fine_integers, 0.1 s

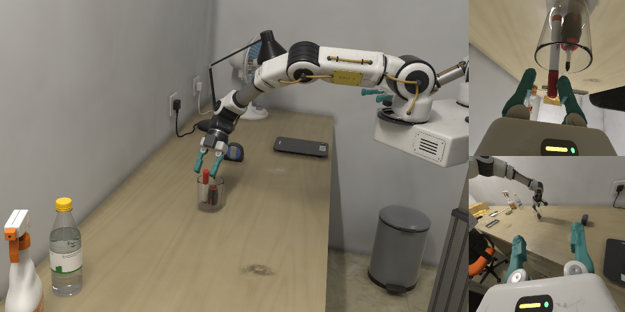R 413 -109 301, 21 98 -7, 98 -21 2, 72. L 420 554 124, -30 51 -80, -86 -51 -1, 34. Camera -746 1291 691, 76 -55 -35, -56 -83 8
41335,-10904,30110,-14113,-11689,-13402,7200,42038,55430,12367,-23641,13381,7716,3430

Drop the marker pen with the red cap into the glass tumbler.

41307,-10892,30131,-14102,-11694,-13416,7200,41804,53836,16447,-23657,13383,7708,3430
